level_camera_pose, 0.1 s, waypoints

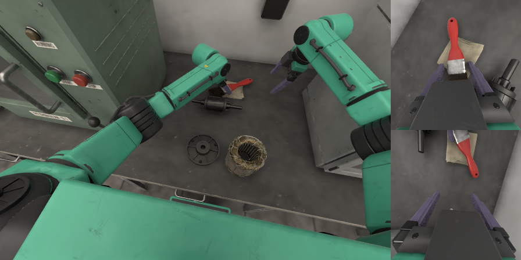R 307 437 467, -13 96 25, 15 -23 96, 80. L 134 511 515, 45 84 29, 40 11 -91, 60. Camera 544, 0 87 49, 100 0 0
R577609367487596525515477596080 L534628379545584529540511409060

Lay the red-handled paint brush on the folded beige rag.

L534616378545584529540510409068
